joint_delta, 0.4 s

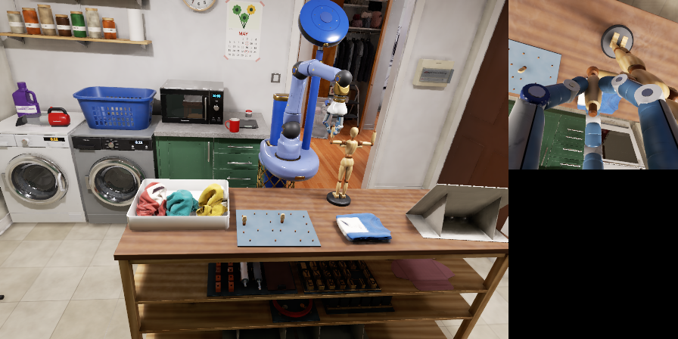R joints -4 -3 15 97 2 88 -54, 377 116 396, -3 1 -100, 29 96 0, 14, tips 0 -15 146, 13 7 146, -13 7 146. Torso joints 593. Base. Camera 1718 -512 860, -88 17 -44, 15 99 7

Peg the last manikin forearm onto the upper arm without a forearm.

R501498498517500484497486t500507497i491495495m509495495 B500500500
